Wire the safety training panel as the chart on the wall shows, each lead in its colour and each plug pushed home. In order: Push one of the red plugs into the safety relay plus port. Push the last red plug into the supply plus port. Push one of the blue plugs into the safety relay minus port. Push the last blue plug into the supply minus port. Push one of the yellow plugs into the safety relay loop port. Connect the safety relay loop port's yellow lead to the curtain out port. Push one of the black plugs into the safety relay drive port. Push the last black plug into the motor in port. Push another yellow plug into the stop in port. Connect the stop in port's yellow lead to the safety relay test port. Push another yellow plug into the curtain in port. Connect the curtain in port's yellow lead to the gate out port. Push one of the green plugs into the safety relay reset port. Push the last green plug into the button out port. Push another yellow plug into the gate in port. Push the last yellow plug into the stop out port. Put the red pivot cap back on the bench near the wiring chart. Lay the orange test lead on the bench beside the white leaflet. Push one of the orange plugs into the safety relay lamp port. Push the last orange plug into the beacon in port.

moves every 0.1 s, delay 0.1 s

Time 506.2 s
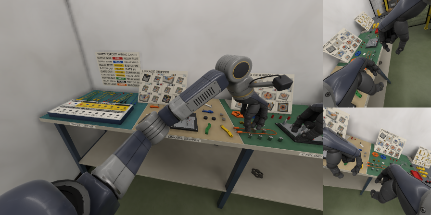C529 R607562316480597515547496588011t516527624i516563625m506543574r490540566l479539559e623573236 L584565330508598480408499460025t515474624i524434626m506434625r490460566l479461560e496564327 E528529

R513507493t499500501i499503501m500500501r500500501l500499500 L513498490497503498500i500499500r501500500
Rm500500502l500500501 L502498497r500500501
Ri498511503m500500502r500500502
Rt500496500 L498499500
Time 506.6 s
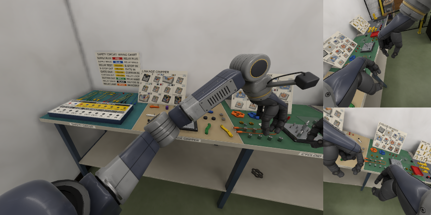C529 R612565314477596513547500588006t515531624i516562625m506543574r490540566l479539559e623575235 L589565326509597476407500463024t515472624i524434625m507433625r490460566l479461560e499563326 E528529

hold
L499500499
hold
hold
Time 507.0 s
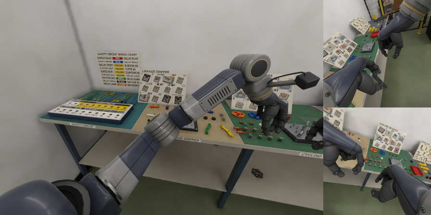C529 R612565314477596513547500588012t515528624i515566626m506544574r490540566l478539559e623574235 L590564326509597476407500463024t515472624i524433625m507433625r490460567l479461560e499563325 E528529

R497498499
hold
hold
hold
Le503503498
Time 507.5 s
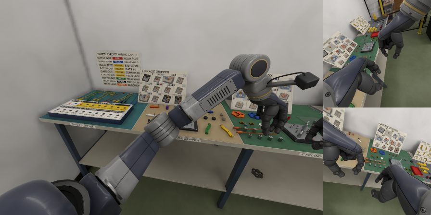C529 R611564314477596513547500588012t515527624i515566626m506544574r490540566l478539559e623574235 L590564326509597476407500463024t515472624i524433625m507433625r490460567l479461560e499564326 E528529

Le510509494
Le516514490
Le516514489
Re501496497 Le515512489
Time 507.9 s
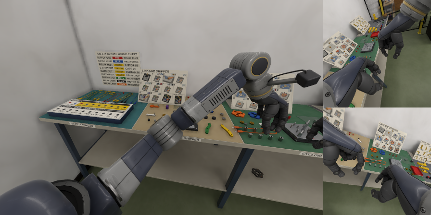C529 R612563314477596513547500588012t515527624i515566626m506544574r490540566l478539559e623573235 L590563326509597476407500463024t515472624i524433625m507433625r490460567l479461560e503566323 E528529

Le514511488
Le513509488
hold
hold
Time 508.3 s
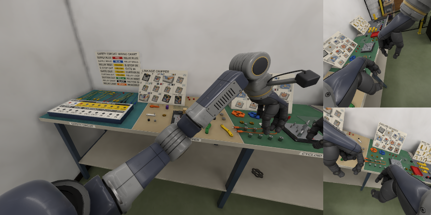C529 R611564314477596513547500588012t515527624i515566626m506544574r490540566l478539559e624573234 L590564326510597476407500463024t515472624i524433625m507433625r490460567l479461560e509572318 E528529

hold
hold
hold
B502502501
B504507504
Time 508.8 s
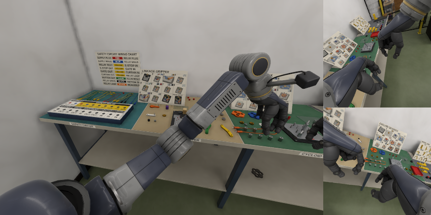C529 R611564314477596513547500588012t515527624i515566626m506544574r490540566l478539559e624573234 L590564326509597476407500463024t515472624i524433625m507433625r490460567l479461560e509572318 E528529

B507512507
B511517510
B514522513
B516526516
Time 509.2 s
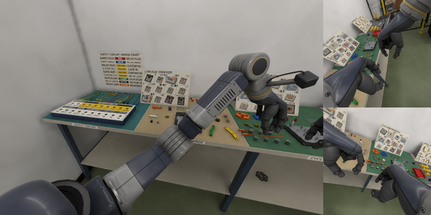C529 R611564314477596513547500588012t515527624i515566626m506544574r490540566l478539559e623573237 L589564326509597476407500463024t515472624i524433625m507433625r490460567l479461560e507572320 E528529

B519530518
B521535520
B524539523
B526542525
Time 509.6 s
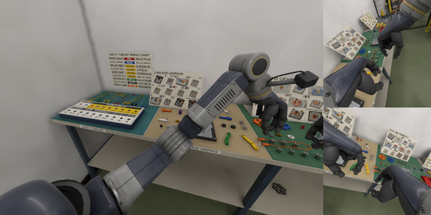C529 R611564314477596513547500588012t515527624i515566626m506544574r490540566l478539559e623573235 L589564326509597476407500463024t515472624i524433625m507433625r490460567l479461560e509572318 E528529

B528546527
B529549529
B531552531
B533555532
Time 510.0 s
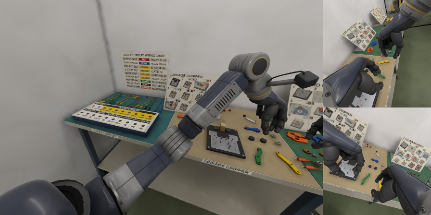C529 R611564314477596513547500588012t515527624i515566626m506544574r490540566l478539559e621573239 L589564326509597476407500463024t515472624i524433625m507433625r490460567l479461560e506572321 E528529

B534557533
B535558534
B536559535
B537561536
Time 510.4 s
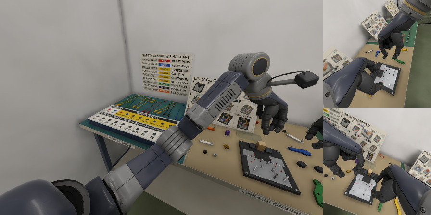C529 R611564314477596513547500588012t515527624i515566626m506544574r490540566l478539559e624573234 L589564326509597476407500463024t515472624i524433625m507433625r490460567l479461560e509572318 E528529

B537562536
B536562536
B536561536
B536561536
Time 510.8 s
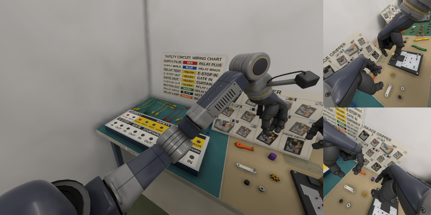C529 R611564314477596513547500588012t515527624i515566626m506544574r490540566l478539559e621573239 L589564326509597476407500463024t515472624i524433625m507433625r490460567l479461560e506572321 E528529

B536560535
B535558534
B534556533
R499499499 B533554532
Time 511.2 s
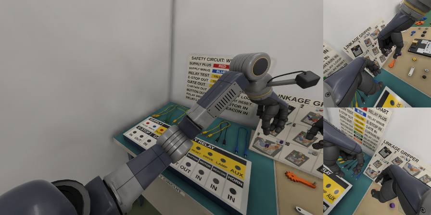C529 R611564314477596513547500588012t515527624i515566626m506544574r490540566l478539559e622573238 L589564326509597476407500463024t515472624i524433625m507433625r490460567l479461560e506572321 E528529

B531552531
B529549529
B528546527
B526542525
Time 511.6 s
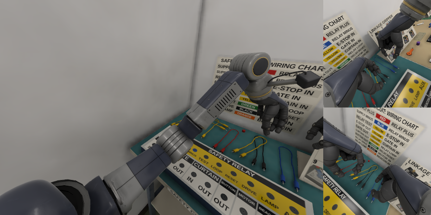C529 R612564314477596513547500588012t515527624i515566626m506544574r490540566l478539559e622573237 L590564326509597476407500463024t515472624i524433625m507433625r490460567l479461560e507572320 E528529

B523538522
B521534520
B519530518
B516526515
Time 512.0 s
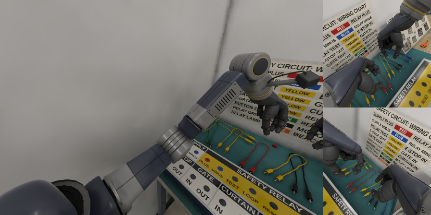C529 R612564314477597513547500588012t515527624i515566626m506544574r490540566l478539559e624573233 L590564326509597476407500463024t515472624i524433625m507433625r490460567l479461560e509572317 E528529

B513521512
B510516510
B507511507
B504507504
